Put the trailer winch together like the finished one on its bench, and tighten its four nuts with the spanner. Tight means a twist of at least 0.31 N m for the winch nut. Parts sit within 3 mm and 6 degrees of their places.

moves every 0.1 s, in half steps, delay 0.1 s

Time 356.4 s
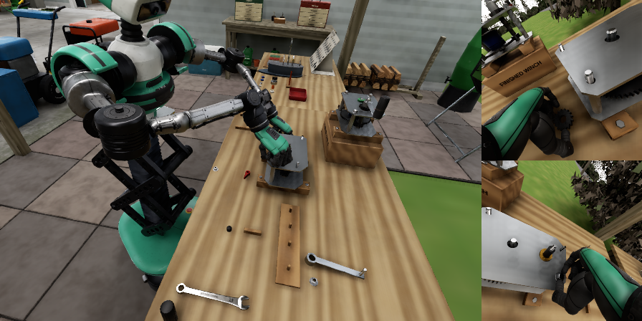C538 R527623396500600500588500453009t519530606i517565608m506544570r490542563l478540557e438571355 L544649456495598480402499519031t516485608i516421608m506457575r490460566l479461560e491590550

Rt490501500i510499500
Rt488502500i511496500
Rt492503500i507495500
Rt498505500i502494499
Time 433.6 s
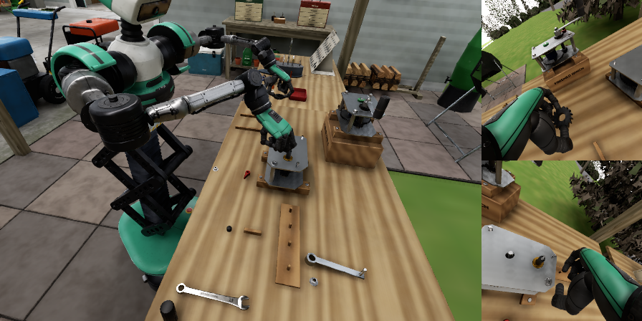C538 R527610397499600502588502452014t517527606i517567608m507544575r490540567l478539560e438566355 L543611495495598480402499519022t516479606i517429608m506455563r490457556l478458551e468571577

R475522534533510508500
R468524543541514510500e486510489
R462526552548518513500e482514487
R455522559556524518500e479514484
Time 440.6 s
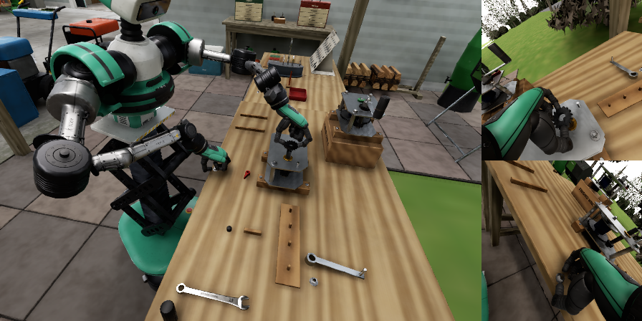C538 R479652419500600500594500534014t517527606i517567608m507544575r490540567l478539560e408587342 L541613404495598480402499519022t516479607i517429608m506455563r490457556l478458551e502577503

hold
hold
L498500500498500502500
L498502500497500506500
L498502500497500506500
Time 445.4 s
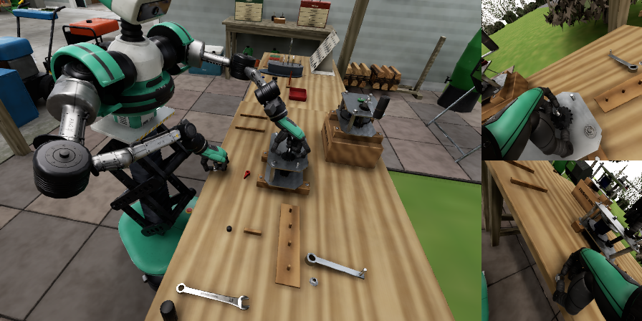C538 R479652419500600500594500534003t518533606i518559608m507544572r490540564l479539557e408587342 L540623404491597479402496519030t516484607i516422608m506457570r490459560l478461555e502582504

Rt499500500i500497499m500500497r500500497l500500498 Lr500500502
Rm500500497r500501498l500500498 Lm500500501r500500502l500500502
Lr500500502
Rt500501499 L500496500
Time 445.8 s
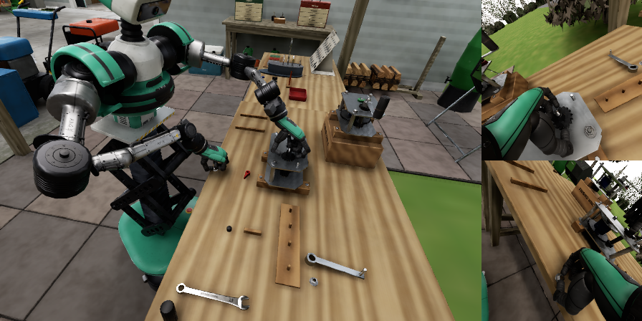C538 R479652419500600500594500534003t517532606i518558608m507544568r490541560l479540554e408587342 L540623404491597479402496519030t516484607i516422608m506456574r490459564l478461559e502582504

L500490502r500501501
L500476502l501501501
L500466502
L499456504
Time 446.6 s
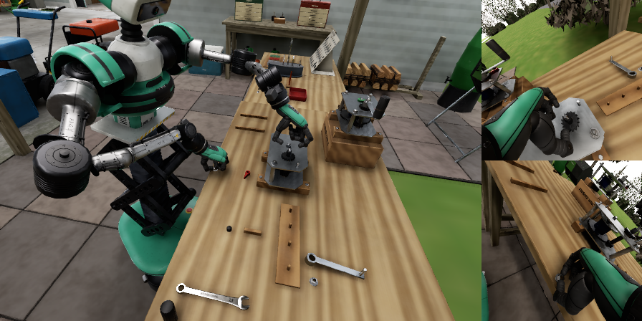C538 R479652418500600500594500534003t518533606i518558608m507544567r490541560l479540554e408587342 L541611408492598480402496519030t516484607i516422608m506456574r490460566l479461560e503577507

L502480567509500496500e504484554
L503486572511500496500
L503486572511500496500i500501500
L503488572509500498500
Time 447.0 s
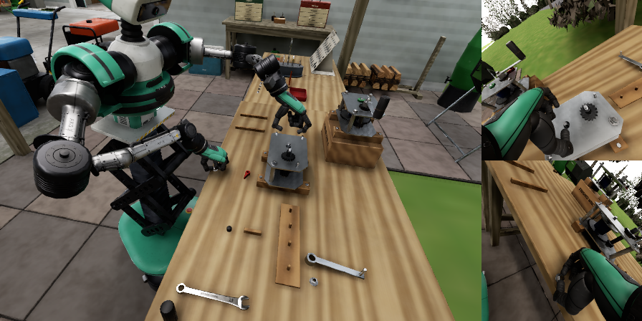C538 R479652419500600500594500534003t518533606i518558608m507544567r490541560l479540554e408588342 L541607420496599486402498519030t516484607i516422608m506456574r490460566l479461560e504575516

L503492572508498499500t500498500i500502500
R500498500 L503498572506498499500t500497499i500502499l500500499
R500496500 L501500573504498499500i500502500
R500492500 L503502574504498501500i500502499e484496562
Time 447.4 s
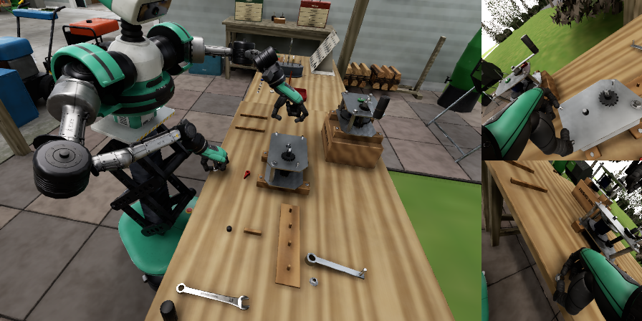C538 R479652418500600500594500534003t518533606i518558608m507544567r490541560l479540554e408587341 L542606437498600491402500518027t516482606i516424607m506456574r490460566l479461559e502575531

R500490500 L503502574504496501500t501499500i500501500
R500488500 L503502572504496501500i500502500
R500486500 L503504574504498501500
R500484500 L503502574504498499500
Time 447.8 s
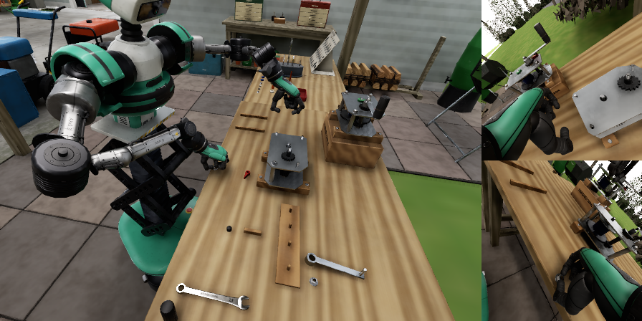C538 R479650418500600500594500534003t518533606i518558608m507544567r490541560l479540554e408587341 L542606450498600493401499515025t516480606i516426607m506456574r490460566l479461559e499574540

R500484500 L503504574504498499500t500497499i500503499m500500498r500499498l500499499
R500484500 L503504574504496501500t500497500i500502500m500500501r500500501l500500501
R500482500 L505502574504496501500t500499500i500502500m500501500r499500500l500500501
R500482500 L505502574504496501500t500500501i500501501m500500501r500500501e466488553
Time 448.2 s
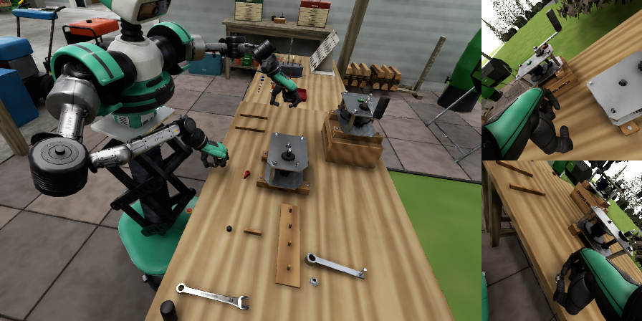C538 R480647418500600500594500534003t518533606i518558608m507544567r490541560l479540554e408585341 L543607466499600495401499514021t516478606i517429607m506456573r490460565l479461559e493575552

R498482502 L503502574504498501500i500501500
R498484502 L503502572504498501500t500496499i500503499m500500498r500500498l500500498
R500482500 L504500566504498499500t500497500i500502500m500500501r500500501l501500500
R500486500 L502504555t500498500i500502500m499500500r500500499l501500500
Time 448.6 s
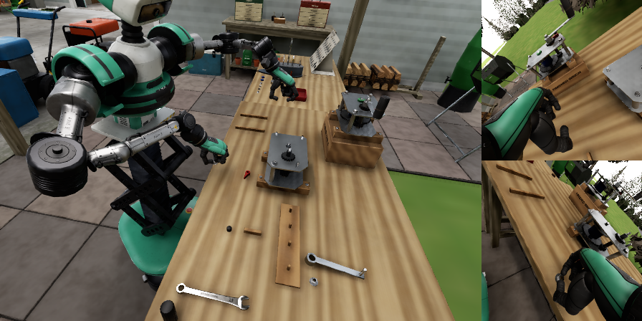C538 R479643419500600500594500534003t518533606i518558608m507544567r490541560l479540554e408584341 L544608482499600498401499511018t516476606i517431607m506457573r490460565l479461559e483573565

R500488500 L500502543502498500500i500500501m500500501r500500501l500500501
R500492500 L501502529502498500500i500501500
R500494498 L501500518t501500500i500499500
hold
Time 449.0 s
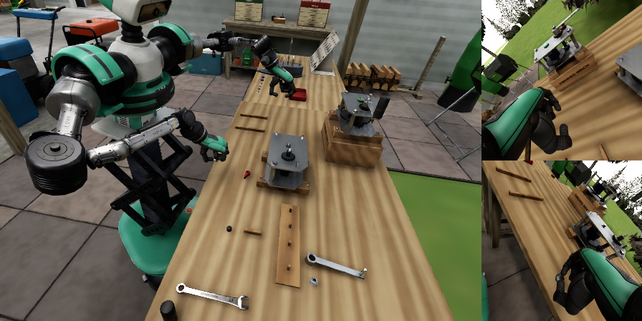C538 R479641419500600500594500534003t518533606i518558608m507544567r490541560l479540554e408584340 L544608490499600500401499510016t516475606i517432608m506457574r490460566l479461560e480572569

hold
L500500500
Li500501500
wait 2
R502496502
R507492505
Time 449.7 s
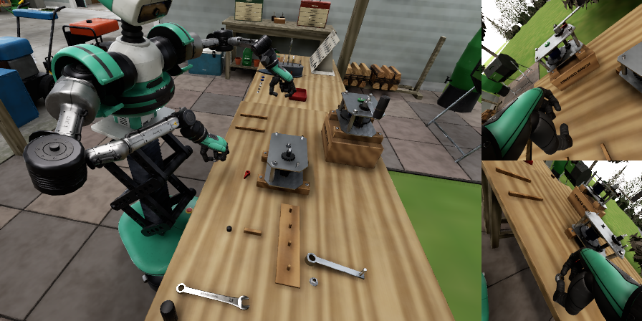C538 R480641418500600500594500534003t518533606i518558608m507544567r490541560l479540554e408584340 L544608491499600500401499510016t517475606i517432607m506457574r490460566l479461560e479572569

R515482509e517490505
R523474510
R530466514
R536464517 L500502500
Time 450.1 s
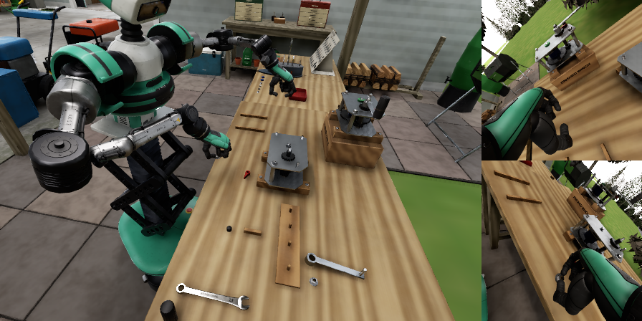C538 R483637420500600500594500534003t518533606i518558608m507544567r490541560l479540554e413582342 L544608491499600500401499510016t517475606i517432607m506457574r490460566l479461560e479571569

R541456518
R543452520t500501500i500497499m500500501l500500501
R543452520t500501500i500498500
R498502500t500501501i500499501m499500507r500499506l500499505
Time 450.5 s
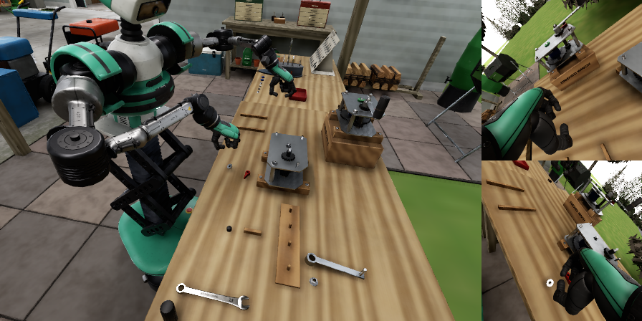C538 R490629424500600500594500534001t518534605i519556607m507544567r490541560l479540554e420580344 L544608491499600500401499510016t517475606i517432607m506457574r490460566l479461560e479572569

R479520490t500504501i500497501
Rt500504501i501496501
Rt500505500
Rt500504500
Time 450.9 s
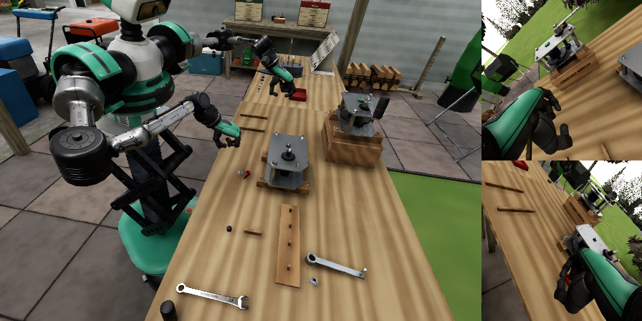C538 R490629423500600500594500534000t518537606i519553608m506543574r490540566l478539559e419580344 L544608491499600500401499510016t517475606i517432607m506457574r490460566l479461560e479572569

Rt500504500i500499499
R500502500500498500500t500504500
R502502498500494500500t500501498i500497498
R505504497500488500500t500500499i500498499
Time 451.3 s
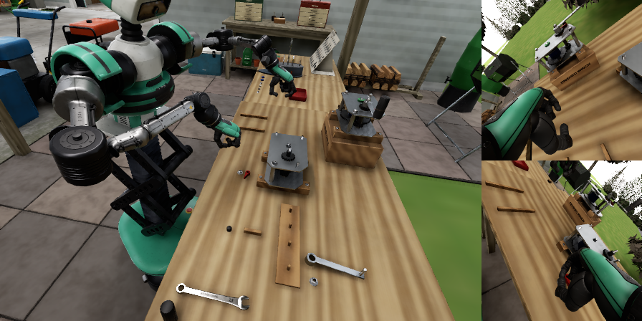C538 R490629424500600500594500534000t517540607i519552608m506543574r490540566l478539559e419580344 L544608491499600500401499510016t517475606i517432607m506457574r490460566l479461560e479572569

R507506495500484500500i500499499
R511510494500476500500t500496500i499506500
R514512490500468500500t500501500i499503500
R516514489500464500500t500495500i499507500
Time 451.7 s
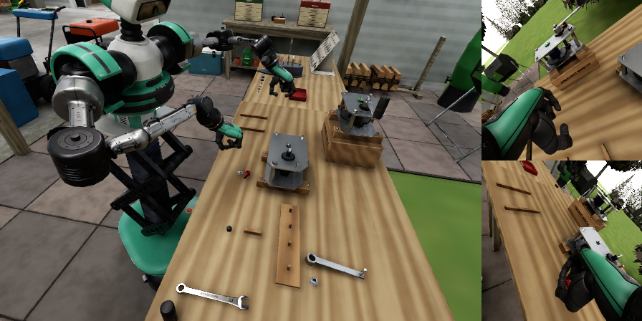C538 R492631423500600500589500545000t517539606i519553608m506544574r490540566l479539559e419580344 L544608491499600500401499510016t517475606i517432607m506457574r490460566l479461560e479572569

R516514489500464500500t500498500i500502500
R518514491500462500500t500494500i499506500
R518514491500462500500t500497500i499502500
R518514489500462500500t500494501i499506500e513500506
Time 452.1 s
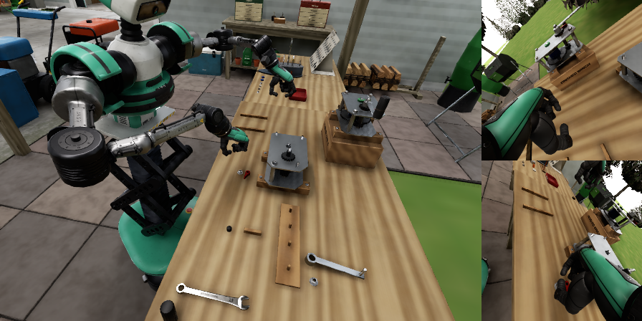C538 R495634420500600499575501567001t517535606i518559608m506544574r490540566l479539559e419581344 L544608491499600500401499510016t517475606i517432607m506457574r490460566l479461560e479572569

R518514489502462500500t500497501i500501500
R518516489502462498500t500494500i499506500
R516520489500462500500t500497500i500501500
R514524490500464500500t500495500i499506500
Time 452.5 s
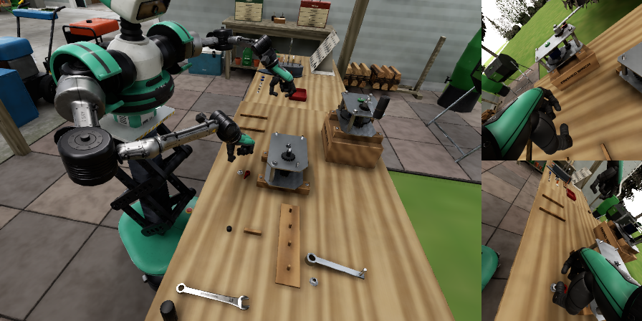C538 R499638418500600500551500586010t517528607i518565608m506544574r490540566l479539559e423583346 L544608491499600500401499510016t517475606i517432607m506457574r490460566l479461560e479571569

R514526492500464500500
R511530494500468500500
R507530495500474500500
R503526496500482500500
